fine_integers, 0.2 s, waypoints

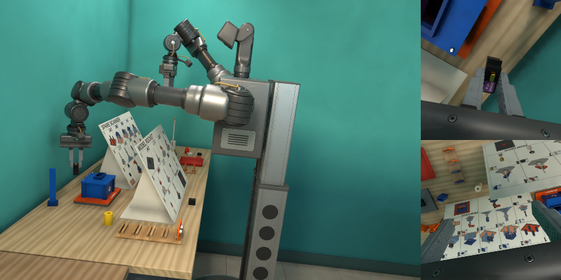R 354 -157 413, 0 0 -100, 0 100 0, 110. L 659 76 116, 0 -1 -100, 93 37 0, 19. Base. Camera 120 1257 546, 2 -97 -23, -99 -4 10
35352,-15749,41346,-1,31408,42,11000,65882,7584,11558,17621,25928,-30,1907,0,0,0

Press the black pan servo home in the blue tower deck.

35315,-15730,41397,-1,31403,35,11000,64611,7975,13839,17564,26006,-76,9,1,0,-3
